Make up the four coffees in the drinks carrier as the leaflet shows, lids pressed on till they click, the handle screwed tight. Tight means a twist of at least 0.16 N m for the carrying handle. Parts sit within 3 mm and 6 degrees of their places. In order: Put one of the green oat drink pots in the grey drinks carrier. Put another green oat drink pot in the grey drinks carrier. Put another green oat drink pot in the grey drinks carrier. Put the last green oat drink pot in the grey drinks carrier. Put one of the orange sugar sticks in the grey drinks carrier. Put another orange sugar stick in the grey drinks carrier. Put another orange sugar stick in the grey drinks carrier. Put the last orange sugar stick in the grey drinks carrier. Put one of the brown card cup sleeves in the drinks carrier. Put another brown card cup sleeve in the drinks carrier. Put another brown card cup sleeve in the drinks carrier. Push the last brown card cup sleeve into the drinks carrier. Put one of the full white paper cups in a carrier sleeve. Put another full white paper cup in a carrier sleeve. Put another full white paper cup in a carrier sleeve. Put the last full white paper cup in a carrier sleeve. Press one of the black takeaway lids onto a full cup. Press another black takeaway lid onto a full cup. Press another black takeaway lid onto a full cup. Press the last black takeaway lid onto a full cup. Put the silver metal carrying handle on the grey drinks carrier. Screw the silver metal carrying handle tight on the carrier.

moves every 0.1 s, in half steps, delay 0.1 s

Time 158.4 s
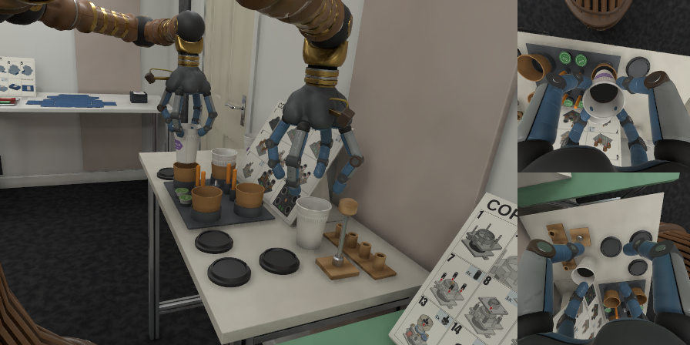C519 R530561426501600500413501549101t500440679i560500678m500560679r440500678e480479333 L453565525500600500403500523069t500544678i543500678m500455678r456500678e396500612

L497534503
L496544502
L496550500e497526497
L496552500e497526497
L498544501e497524497
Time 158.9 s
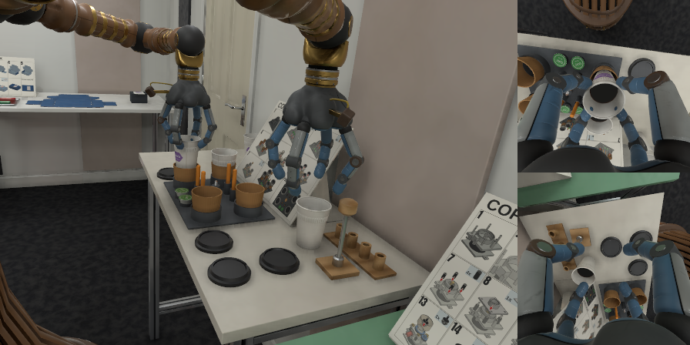C519 R530561426501600500413501549101t500440679i560500678m500560679r440500678e480479333 L453576525500600500403500524069t500544678i543500677m500456678r456500678e395506611

L498534501e497520497
L496522502
L496514502
hold
hold
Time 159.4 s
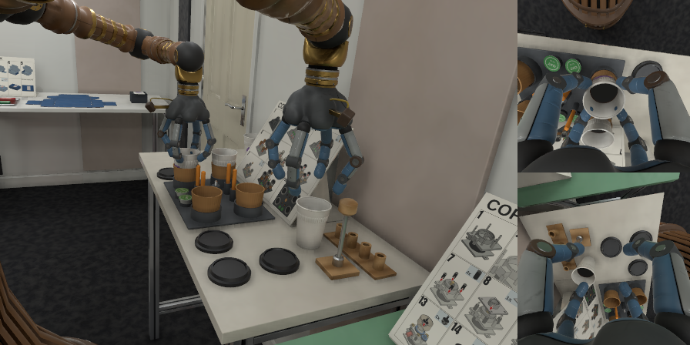C519 R530561426501600500413501549101t500440679i560500678m500560679r440500678e480479333 L453585525500600500403500524069t500544678i543500677m499456678r456500678e394511611

hold
Li493501498m500509497
hold
L496498502
hold
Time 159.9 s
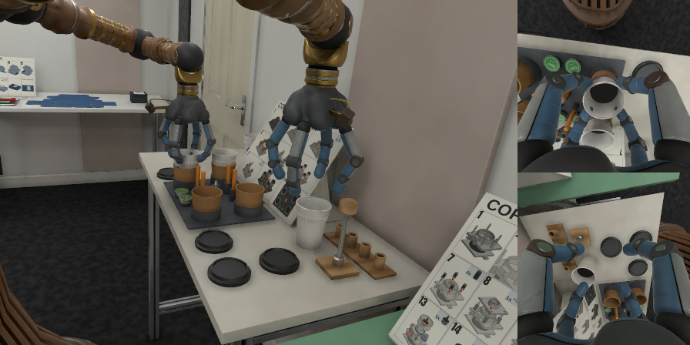C519 R530561426501600500413500549101t500440679i560500678m500560679r440500678e480479333 L453585525500600500403500524069t500544678i543500678m500456677r456500678e393511611

hold
L496500502t500495498i494500498m500507498r507499497
Lt500498499i498500499m500502499r502500499
L498500501t500501500i501500500m500499500r499500500
L497500499t500502500i501500500m500499500r499500500
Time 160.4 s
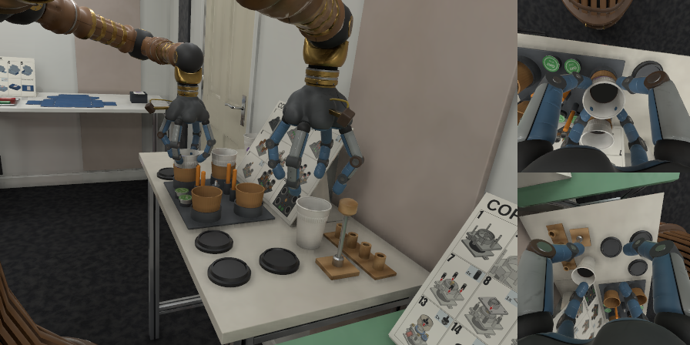C519 R530561426501600500413500549101t500440679i560500678m500560679r440500678e480479333 L453585526500600500403500524070t500544678i543500678m500455678r455500678e393511611

L496500500t500502500i502500500m500498500r499500500
L496500502t500502500i502500500m500498500r498500500
Lt500506500i507500500m500494500r494500500
Lt500510501i512500501m500489501r487500501
Lt500509501i511500501r490500501
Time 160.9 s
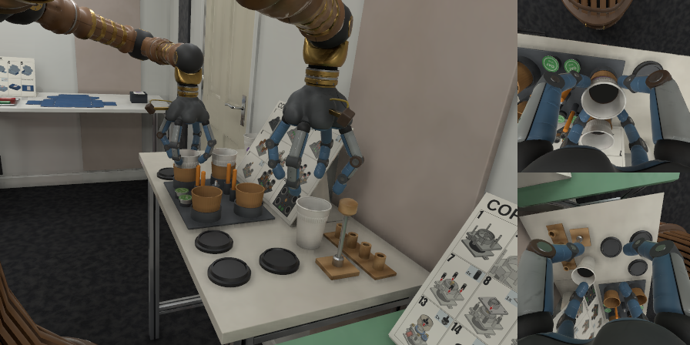C519 R530561425501600500413501549101t500440679i560500678m500560679r440500678e480479333 L453586526500600500403500524078t500549678i547500678m500451678r452500678e393512611

Lt500506501
Lt500501500i502500500m500499500r499500500
L498478501t500503500i504500500m500497500r497500500
L498450501t500503500
L503436521
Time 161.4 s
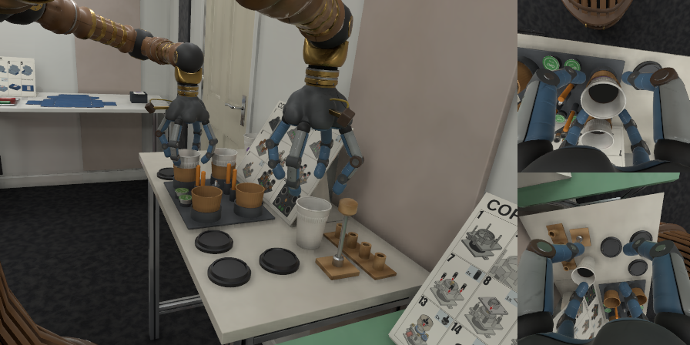C519 R530561426501600500413500549101t500440679i560500678m500560679r440500678e480479333 L453584526500600500403500524096t500558679i558500679m500442679r442500679e393511611

L512436550e480456518
L521450574e463460526
L525470588e454476525
L528486595e456488520
L531492596e463492515
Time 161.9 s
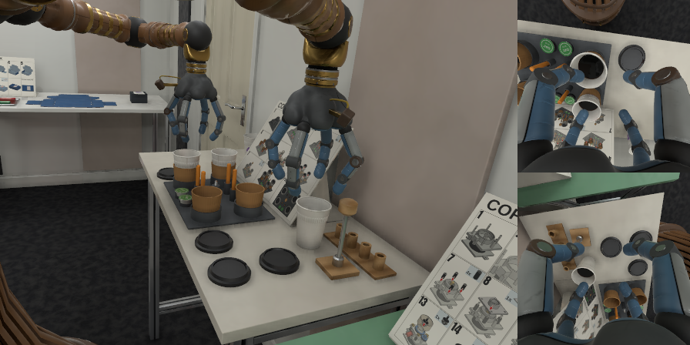C519 R530561425501600500413500549101t500440679i560500678m500560679r440500678e480479333 L457570540500600500403500524101t500560679i561500679m500440679r440500679e386501616

L532496595e472494511
L536498593e478490510
L542496591e491490504
L547494588e502494499
L552496584e512494497
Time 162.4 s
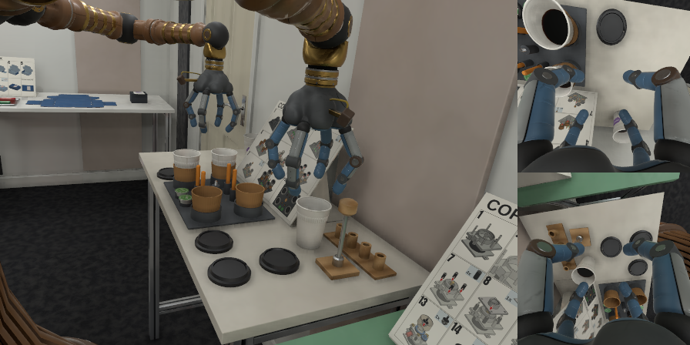C519 R530561426501600500413501549101t500440679i560500678m500560679r440500678e480479333 L468568566500600499403500524101t500560679i561500679m500440679r440500679e378499619

L554498581502498499500e525492493
L560496578e534494489
L565496574e544492485
L567500570e546498481
L571502569e557498476
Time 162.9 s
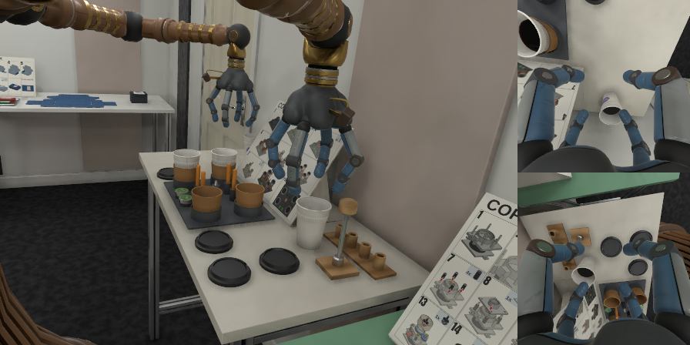C519 R530561426501600500413501549101t500440679i560500678m500560679r440500678e480479333 L484568589499600499403499524101t500560679i561500679m500440679r440500679e384497618

L569510565e560500473
L566524562e558512469
L549538546e547518472
L523548522
L508536507
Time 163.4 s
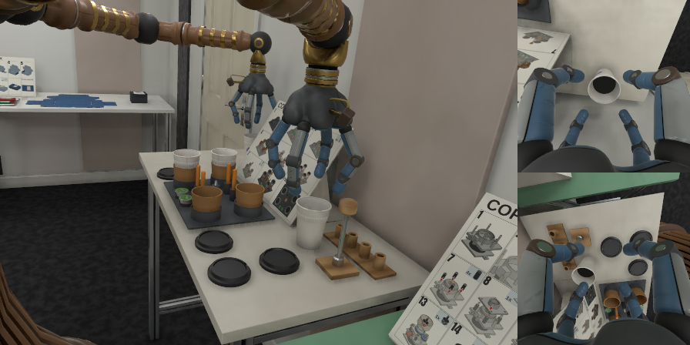C519 R530561426501600500413501549101t500440679i560500678m500560679r440500678e480479333 L502573607499600499403499524101t500560679i561500679m500440679r440500679e398498611

L500514500
hold
hold
hold
hold
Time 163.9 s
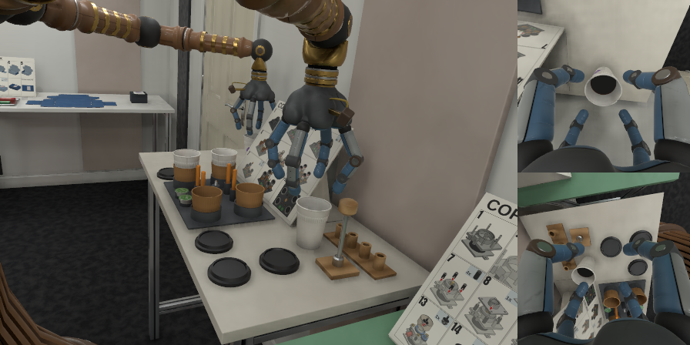C519 R529561426501600500413501549101t500440679i560500678m500560679r440500678e480479333 L503578608500600500403500524101t500560679i561500679m500440679r440500679e398500610

hold
L499500498
hold
hold
L496510500
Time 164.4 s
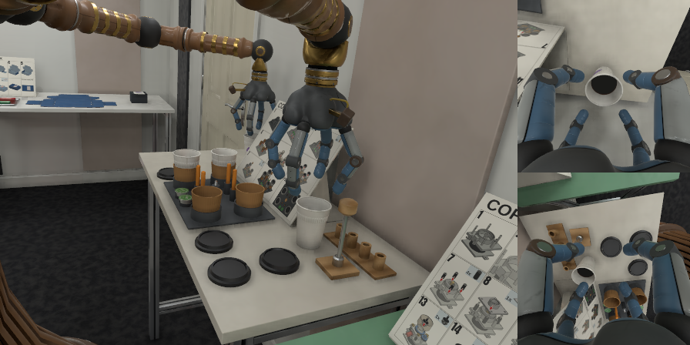C519 R530561426501600500413501549101t500440679i560500678m500560679r440500678e480479333 L503578607500600500403500524101t500560679i561500679m500440679r440500679e399501610

L496522500499500498500
L497530499
L497532499
L497528499
L497522499
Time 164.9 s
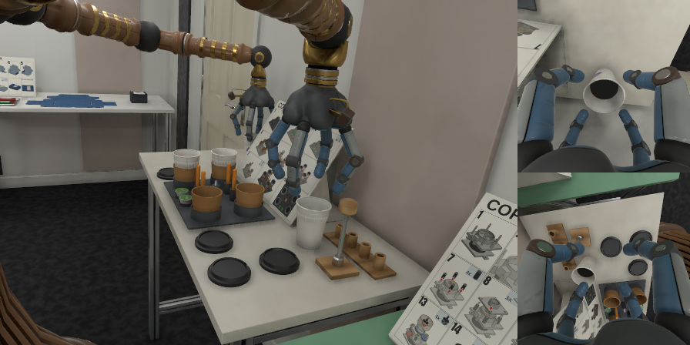C519 R530561426501600500413501549101t500440679i560500678m500560679r440500678e480479333 L503584607500600499403500524101t500560679i561500679m500440679r440500679e398505610

L497512499e508502494
hold
hold
hold
Lt500497500i497500500m500502500r503500500
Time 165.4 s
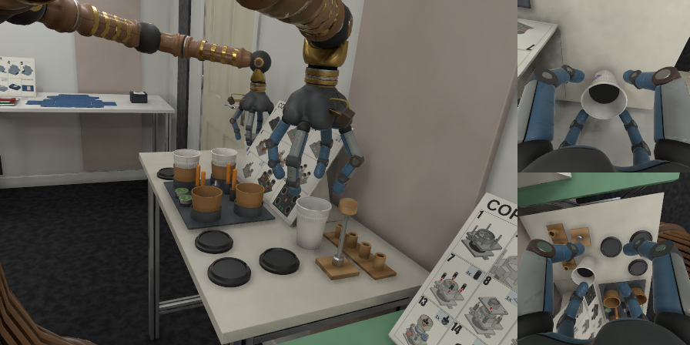C519 R530561426501600500413501549101t500440679i560500678m500560679r440500678e480479333 L503587607500600500403500524101t500560679i561500679m500440679r440500679e398505609

Lt500492500i492500500m500508500r508500500
Lt500488500i488500500m500512500r512500500
Lt500488500i488500500m500512500r512500500
Lt500488500i488500500m500512500r512500500
Lt500489500i488500500m500512500r512500500
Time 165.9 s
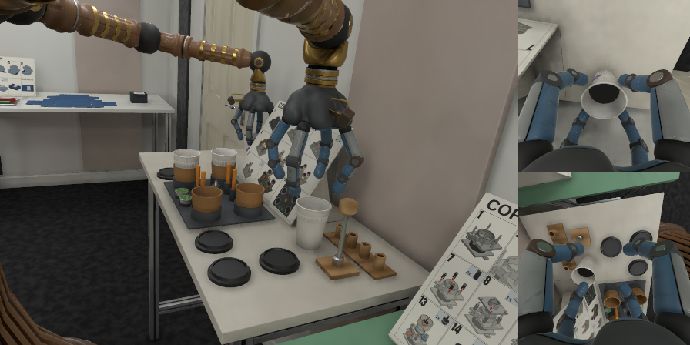C519 R530561426501600500413501549101t500440679i560500678m500560679r440500678e480479333 L503587607500600500403501524079t500549679i550500679m500450679r450500679e398505609

Lt500499499i498500499m500502499r503500499
Lt500497497i495500497m500507496r508500496
Lt500493496i490500495m500512495r513500494
hold
L497492499i491499497m499511497r511500496
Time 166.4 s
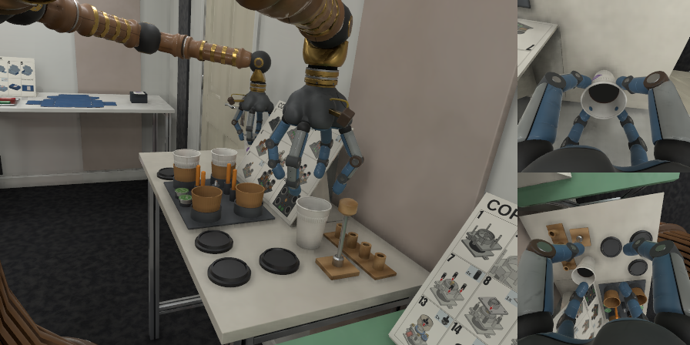C519 R530561426501600500413501549101t500440679i560500678m500560679r440500678e480479333 L503588607500600500403500524070t500545678i544501678m501455678r455500678e398506609

L497478499
L496458500
L495434498
L495416494e503458503
L492404486e502452504
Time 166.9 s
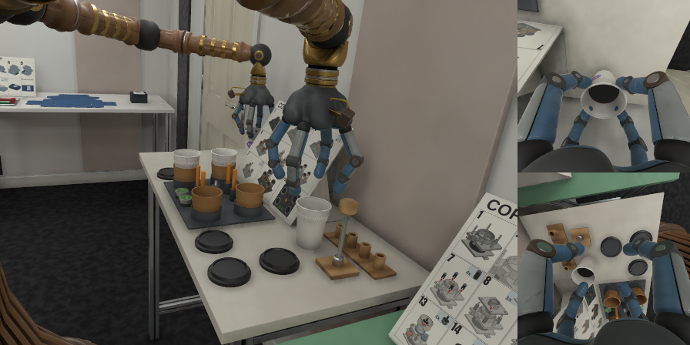C519 R530561426501600500413501549101t500440679i560500678m500560679r440500678e480479333 L503579607501600500403501524069t500544678i544501678m501455678r455500678e397502610

L486402478e502450504
L482408464
L476414452
L469424442
L464436431e495468502
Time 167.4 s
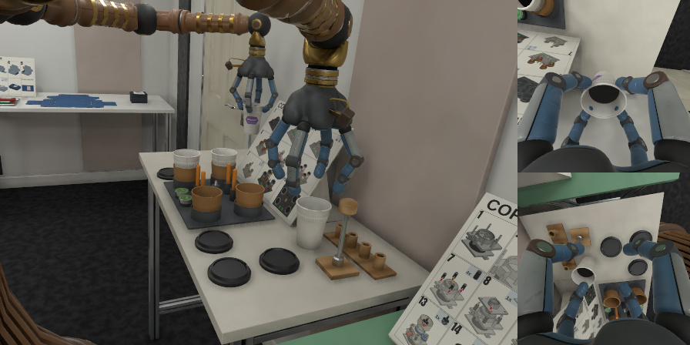C519 R530561426501600500413500549101t500440679i560500678m500560679r440500678e480479333 L499554599501600500403501524068t500543678i543501678m500456678r455500678e394489613

L460450422e496474502
L457464416e500488500
L456476413e504496498
L455486411e504498498
L454496409e505502498
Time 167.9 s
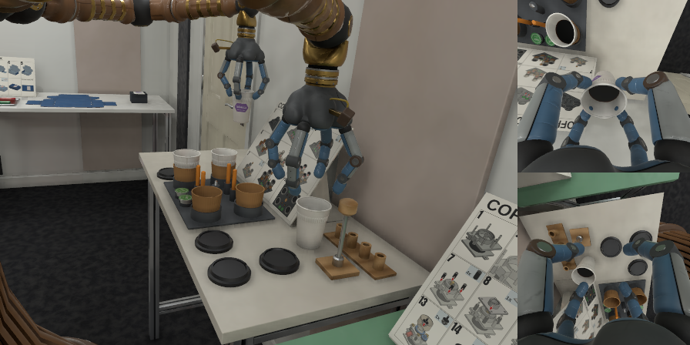C519 R530561426501600500413500549101t500440679i560500678m500560679r440500678e480479333 L489542577501600501403501523067t500543678i543501678m500456678r456500678e391483615

L454502409e511504495
L459506406m498509496e520508491
L468510407e534506482
L491514403e553506471
L513514404e567512463
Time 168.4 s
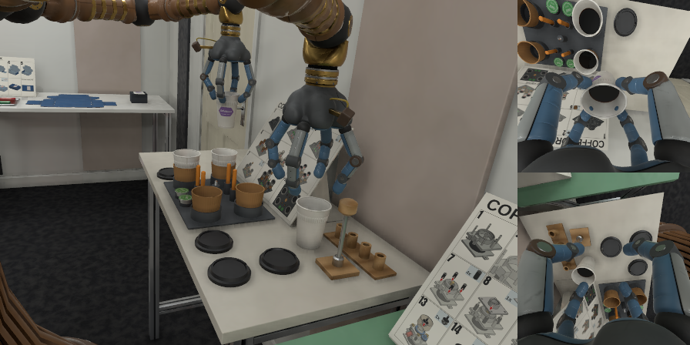C519 R530561426501600500413501549101t500440679i560500678m500560679r440500678e480479333 L478543552501600501403501523067t500543678i543500678m500456677r456500678e394483613

L526514402e574508455
L529516405
L533514408
L533512408e574510440
L534512410e570508437
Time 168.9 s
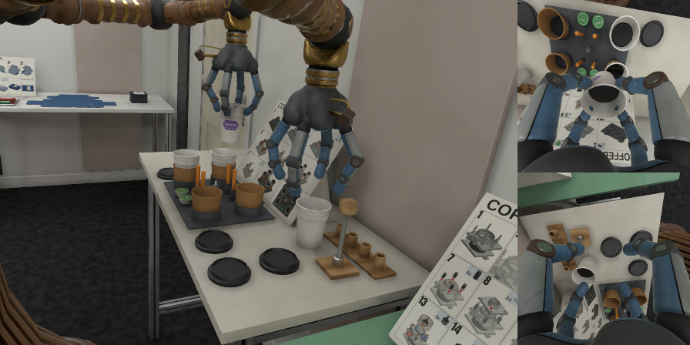C519 R530561425501600500413500549101t500440679i560500678m500560679r440500678e480479333 L486548525500600500403500523067t500543678i543500677m500456677r456500678e414485601

L534514410e565510435
L534518412e563512432
L535518414e560512429
L534528416e553514429
L529542425e545526435
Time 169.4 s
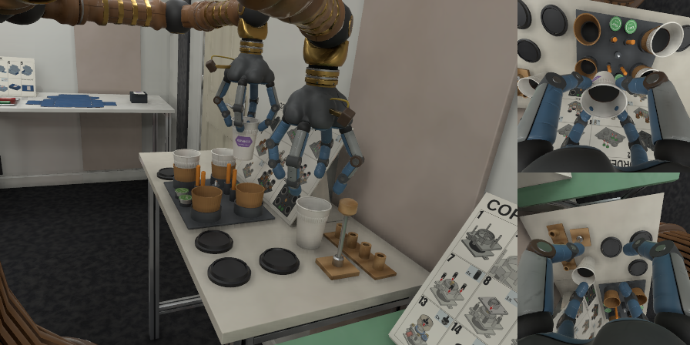C519 R530561425501600500413501549101t500440679i560500678m500560679r440500678e480479333 L497553500500600500403500523067t500543678i543500677m500456677r456500678e432486582

L519548450i493501498m500509498e529532454
L507550477e513534476
L500530496e505516491
Le500508500
hold
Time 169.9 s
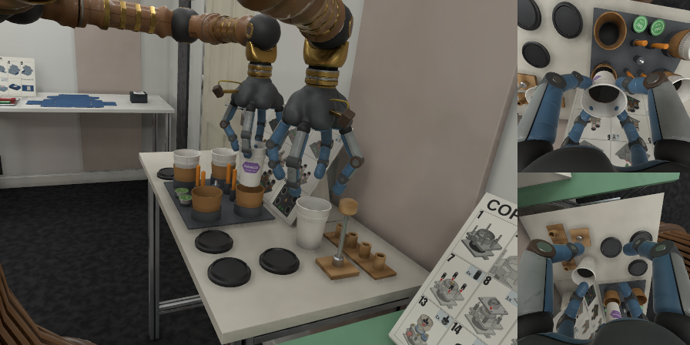C519 R530561426501600500413500549101t500440679i560500678m500560679r440500678e480479333 L502565488500600500403500524067t500543678i543501678m500456678r456500678e439493571

hold
hold
hold
L496498502
hold
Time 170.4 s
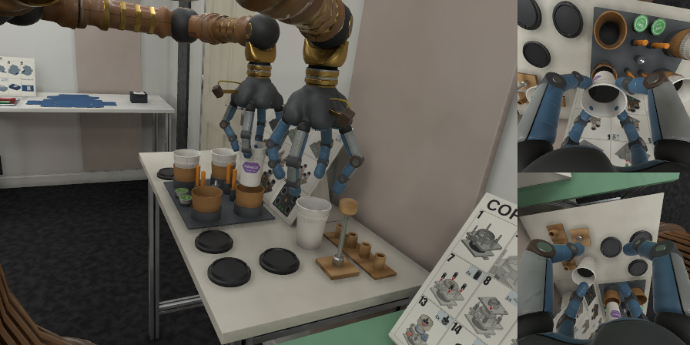C519 R530561425501600500413500549101t500440679i560500678m500560679r440500678e480479333 L502565488501600500403501524067t500543678i543501678m500456678r456500678e439493572

hold
L495506502
L492518502501500502500
L494534501
L496544502
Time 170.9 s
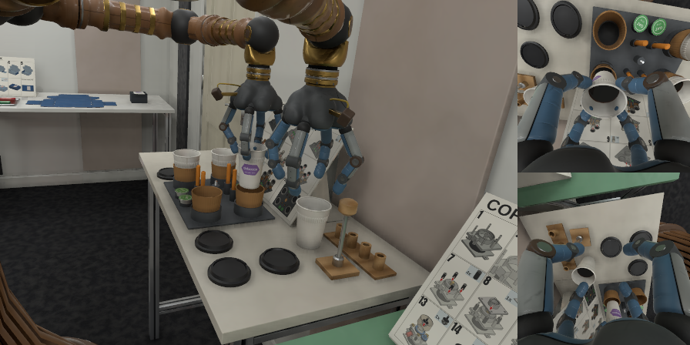C519 R530561425501600500413501549101t500440679i560500678m500560679r440500678e480479333 L502567488500600500403500524067t500543678i543501678m500456678r456500678e439494572

L496552502i492499497m498509497
L496552502e498526496
L496544500e501520493
L498532501
L496522500
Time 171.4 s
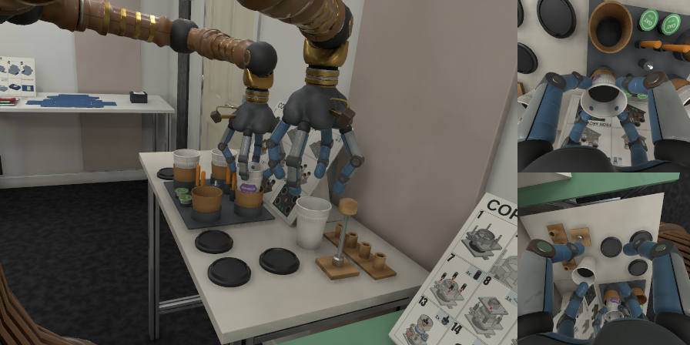C519 R530561426501600500413501549101t500440679i560500678m500560679r440500678e480479333 L502581488499600500403499524067t500543678i543501677m500456678r456500678e439501571

L496514502
hold
hold
Li492501498m501510497r509500498
hold
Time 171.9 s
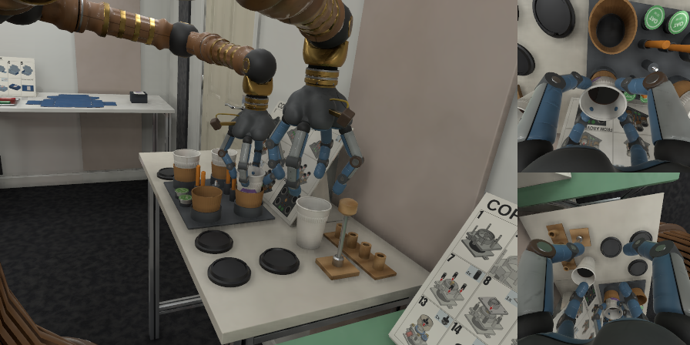C519 R530561425501600500413500549101t500440679i560500678m500560679r440500678e480479333 L502584488500600500403500524066t500542677i543500677m499456678r456500677e439503571

L495504502t500497499i494501499m501507498r507500499
L495506502t500499499i498500499m500503499r502500499
Lt500501500i500499500m499500500r499500500
L495506504t500502500i501500500m499499500r499500500
L495504504t500502501i501500500m499498500r498500500
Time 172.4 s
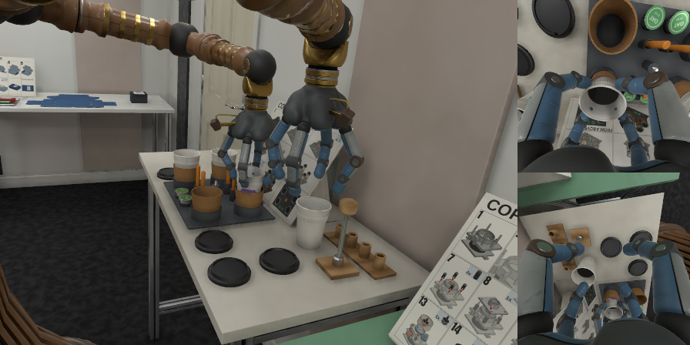C519 R530561425501600500413500549101t500440679i560500678m500560679r440500678e480479333 L502585488500600500403500524067t500542677i545500677m499455678r455499677e439504571

L496502502t500503500i502500500m500498500r498500500
Lt500507500i506500500m500495500r494500500
Lt500513501i512500501m501488501r488501501
L496498502t500511501
Lt500507501m501493500
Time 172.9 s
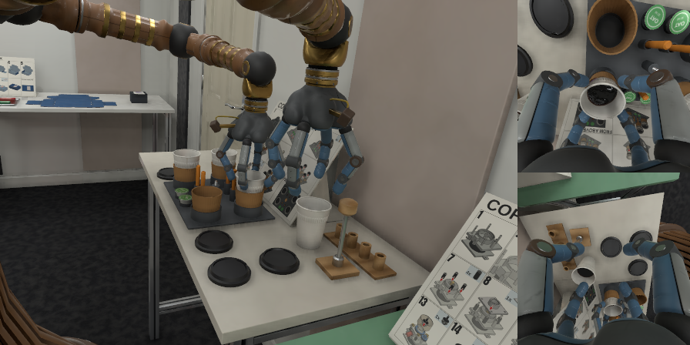C519 R530561426501600500413501549101t500440679i560500678m500560679r440500678e480479333 L502586488500600500403500524083t500551678i551500678m499448678r449499678e438504571

Lm501498500
Lt500502500i502500500
L496484502t500501500
L496454502
L486432513e496462515
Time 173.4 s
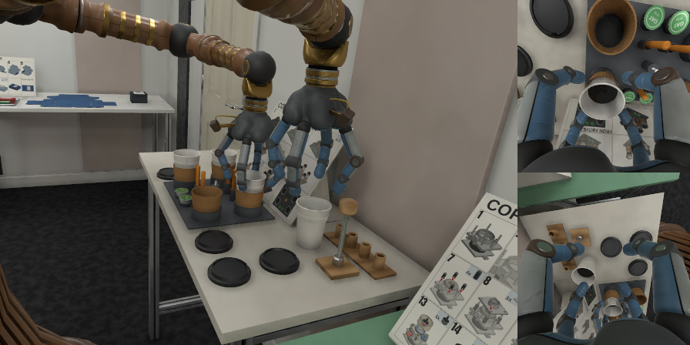C519 R530561426501600500413500549101t500440679i560500678m500560679r440500678e480479333 L501584488500600500403500524098t500558678i558500679m500441679r442500678e438504571

L461430535e479462540
L438442557e460474562
L426462569e447486572
L422478575e438490577
L420488576e433492575
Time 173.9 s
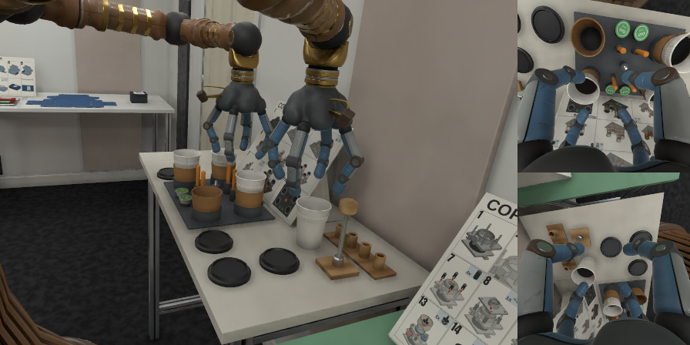C519 R530561426501600500413500549101t500440679i560500678m500560679r440500678e480479333 L490569499501600500403501524098t500558678i559500679m500441679r442500678e430495585

L419490577501500502500
L419490577
R502500514 L419492577r499500500e417500564
R513502547 L419492577e412492562
R524506577 L419492579e408492558
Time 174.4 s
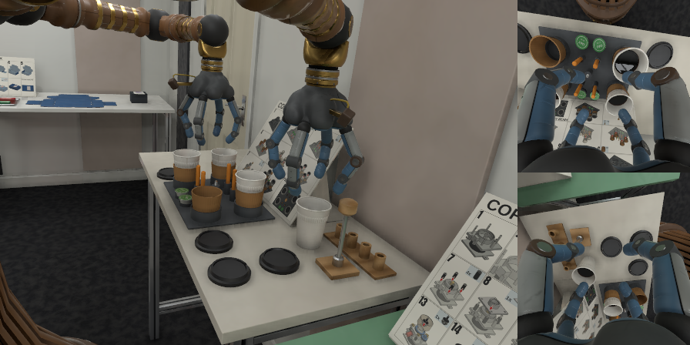C519 R530561426501600500413500549101t500440679i560500678m500560679r440500678e481479334 L468566520501600500403501524098t500558678i559500679m500441679r442500678e407494605

R532508593498498501500 L420494580e400498555
R532520593 L421492578e395492550
R526544581 L419492577
R518562558 L418490575
R509562529e517538536 L419488572
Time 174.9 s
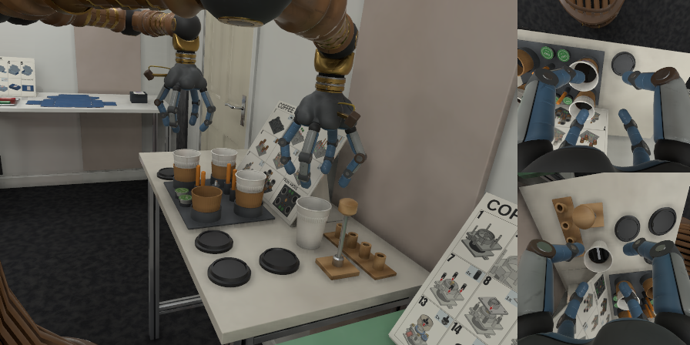C519 R538567450499600499412500548101t500440679i560500678m500560679r440500678e494484356 L446564541501600500403501524098t500558678i559500679m500441679r441500678e378492620

R499550507e507524515 L419490572
R497524497e504514505 L420490574e372490514
L425490572500500500500e375486506
L432492564
L449496547
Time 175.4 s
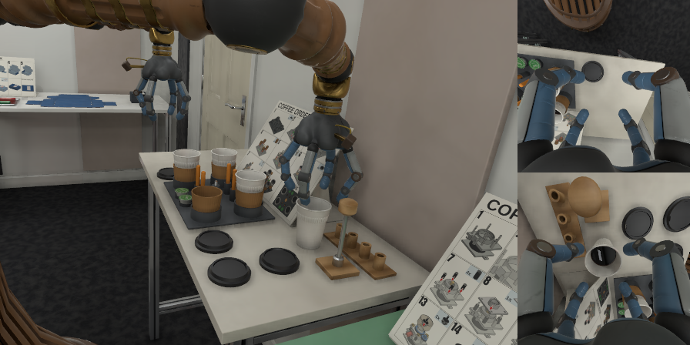C519 R540577454500600500412500548101t500440679i560500678m500560679r440500678e496489360 L424561562501600500403501524098t500558678i559500679m500441679r441500678e341489625

L477496522
L495498504
hold
hold
hold
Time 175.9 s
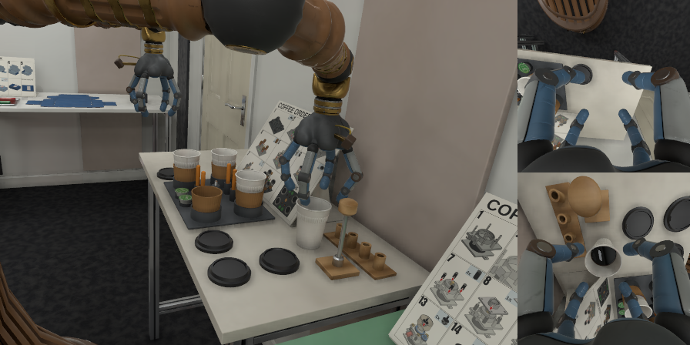C519 R540578454500600500412500548101t500440679i560500678m500560679r440500678e496489360 L418561568501600500403501524098t500558678i559500679m500441679r441500678e329489624

L497498497
R497496497
L498498496
hold
hold
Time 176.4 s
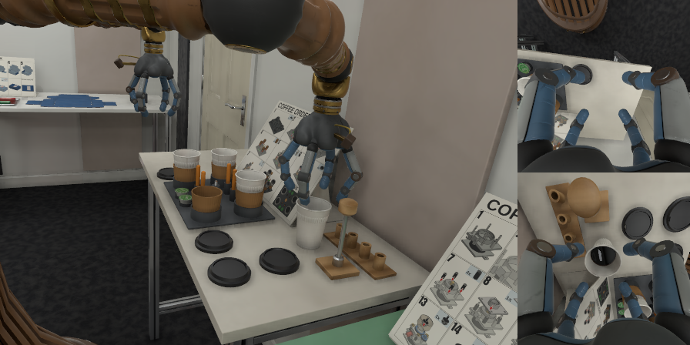C519 R539577453500600500412500548101t500440679i560500678m500560679r440500678e496489360 L418561568501600500403501524098t500558678i559500679m500441679r441500678e330489624

hold
R497510499 Lm500501500
R500524500503500501500 Lt500497499i495500499m500506499r505500499
R500534500 Lt500499500i498500500m500502500r502500500
R501538497500500500500 Lt500498500i497500500m500503500r503500500
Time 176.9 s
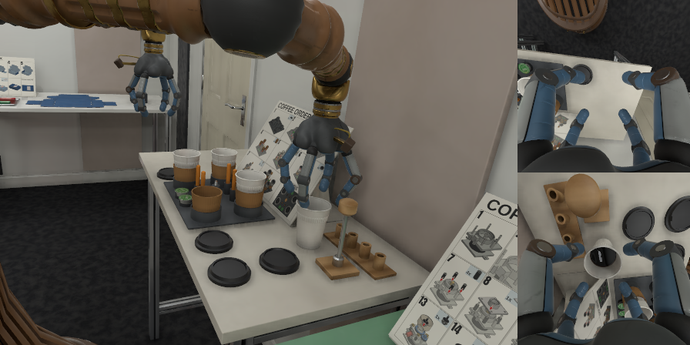C519 R539580454500600500412500548101t500440679i560500678m500560679r440500678e496491360 L417561568501600500403501524095t500558678i558500678m500443679r442500678e330489624

R499532498 Lt500495500i493500499m500507499r507500499
R497524499 Lt500500501i499500500m500501500r501500500
R497512499e501506506 Lt500501501i501500501m500498501r498500501
Re503494507 Lm500496501
hold
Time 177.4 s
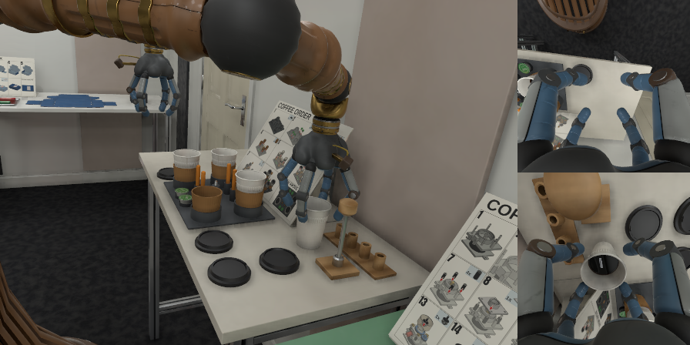C519 R540588454499600500412499548101t500440679i560500678m500560679r440500678e496496361 L418561568500600500403501524090t500556679i554500678m500446678r446500678e330488624

Li501500500
hold
hold
R501500497 L499500498
hold
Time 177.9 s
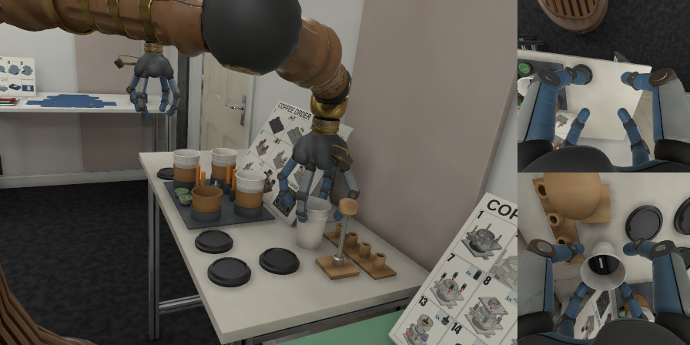C519 R540588454500600500412500548101t500440679i560500678m500560679r440500678e496495361 L418561568501600500403501524092t500556679i556500679m500444679r444500679e330489624

hold
hold
Rt500505500i495500500m500495500r505500500
Rt500511500i490500500m500489500r510500500
Rt500512500i489500500m500488500r511500500
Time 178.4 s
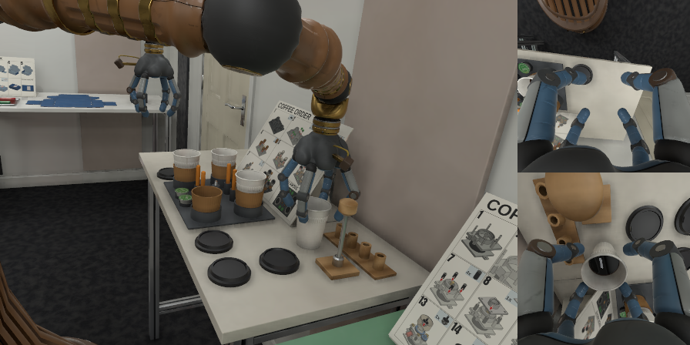C519 R540588454500600500412500548099t500441679i559500678m500559679r441500678e496495361 L418561568501600500403501524092t500556679i556500679m500444679r444500679e330489624

Rt500512500i489500500m500488500r511500500
Rt500511500i489500500m500489500r511500500
Rt500506500i489500500m500490500r511500500
Rt500501499i499500499m500497499r501500500
Rt500505497i494500497m500492496r505500497
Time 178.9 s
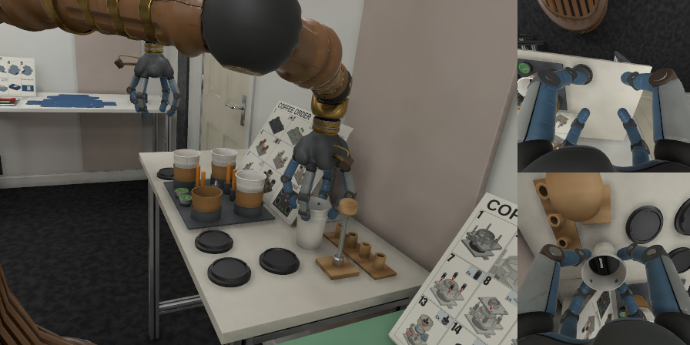C519 R540588454500600500412500548071t500455680i546500679m500546680r455500679e496495361 L418561568501600500403501524092t500556679i556500679m500444679r444500679e330489624

Rt500509496i489500495m500487494r510500495
Ri488500496
R497488499
R497470499m501489497
R486452498
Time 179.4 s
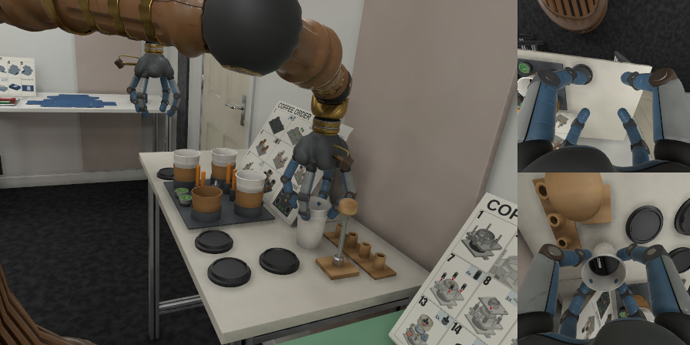C519 R540587454500600500412500548069t500456678i545500678m500544678r455499678e496495361 L418561568500600500403500524092t500556679i556500679m500444679r444500679e330489624

R463438497
R440436499
R422444498e490464478
R409458498e490472478
R403464500e491480484
